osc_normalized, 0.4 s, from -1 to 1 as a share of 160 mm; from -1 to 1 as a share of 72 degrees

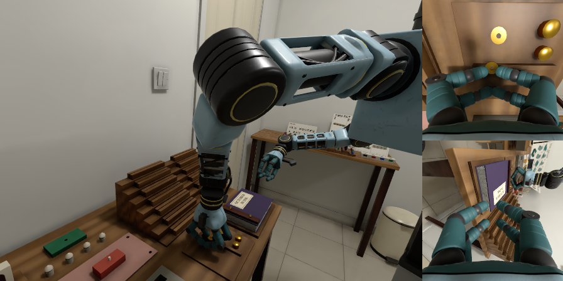R 406 32 90, -25 85 -47, -13 45 88, 12, tips 18 -14 131, 19 14 131, -19 14 131, -19 -14 131. L 272 399 7, 0 -1 -100, -91 -42 0, 9, tips 19 11 110, 19 -14 109, -19 -7 108, -19 7 108. Base. Camera -101 684 454, 78 -56 -28, -56 -83 8

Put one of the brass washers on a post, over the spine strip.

[0.002, 0.002, -0.001, 0.000, 0.000, 0.000, 0.78, 0.000, 0.000, 0.000, 0.000, 0.000, 0.000, 0.000, 0.000, 0.000, 0.000, 0.000, 0.000, 0.001, -0.008, 0.104, 0.000, 0.000, 0.000, 1.00, 0.000, 0.000, 0.000, 0.000, 0.000, 0.000, 0.000, 0.000, 0.000, 0.000, 0.000, 0.000, 0.000, 0.000, 0.000]
